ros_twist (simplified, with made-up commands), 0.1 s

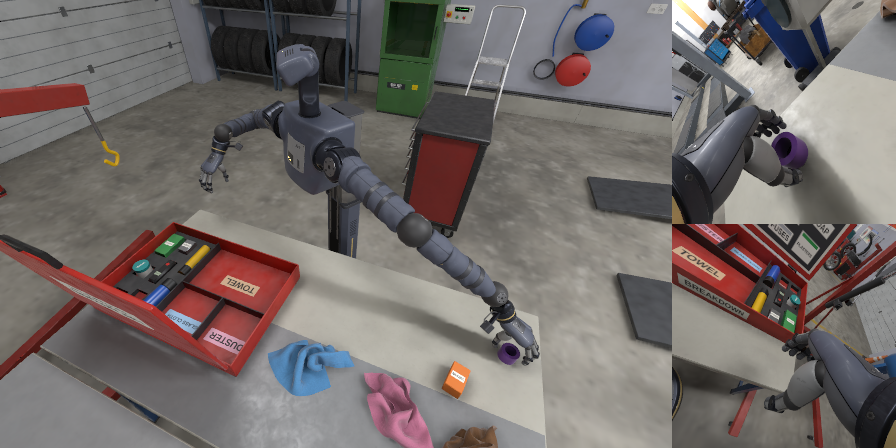R 365 -280 183, 0 0 -100, 92 39 0, 79, tips 15 -1 124, 21 94 126, 4 94 125, -13 95 122, -27 93 108. L -105 885 34, -2 7 -100, 29 -96 -7, 72, tips 15 -4 125, 21 -91 126, 4 -90 125, -12 -91 122, -28 -93 108. Base. Camera 607 938 982, -43 -60 -67, -82 58 1

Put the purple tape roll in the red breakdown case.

right_twist: {linear: {x: 0.000, y: 0.000, z: 0.000}, angular: {x: 0.00, y: 0.00, z: 0.00}}
right_gripper: {position: 0.080}
right_thumb: {thumb_x: 0.000, thumb_y: 0.000, thumb_z: 0.000}
right_index: {index_x: 0.000, index_y: 0.000, index_z: 0.000}
right_middle: {middle_x: 0.000, middle_y: 0.000, middle_z: 0.000}
right_ring: {ring_x: 0.000, ring_y: 0.000, ring_z: 0.000}
right_little: {little_x: 0.000, little_y: 0.000, little_z: 0.000}
left_twist: {linear: {x: 0.000, y: 0.000, z: 0.000}, angular: {x: 0.00, y: 0.00, z: 0.00}}
left_gripper: {position: 0.066}
left_thumb: {thumb_x: -0.001, thumb_y: -0.022, thumb_z: 0.000}
left_index: {index_x: 0.000, index_y: 0.014, index_z: 0.000}
left_middle: {middle_x: 0.000, middle_y: 0.026, middle_z: 0.000}
left_ring: {ring_x: 0.000, ring_y: 0.019, ring_z: 0.000}
left_little: {little_x: 0.000, little_y: 0.020, little_z: 0.004}
cmd_vel: {linear: {x: 0.000, y: 0.000}, angular: {z: 0.00}}
